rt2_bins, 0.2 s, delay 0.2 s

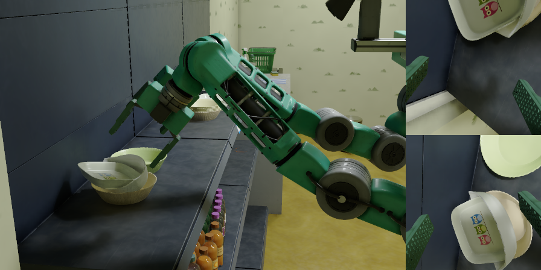R 727 -80 1387, 71 0 -71, -64 -42 -64, 104. L 695 135 1378, 64 0 -77, -77 0 -64, 104. Base. Camera 370 1116 1694, 17 -95 -28, -99 -17 -2

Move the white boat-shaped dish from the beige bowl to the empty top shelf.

0 135 131 120 108 133 146 98 130 117 121 115 140 129 96 128 128 128
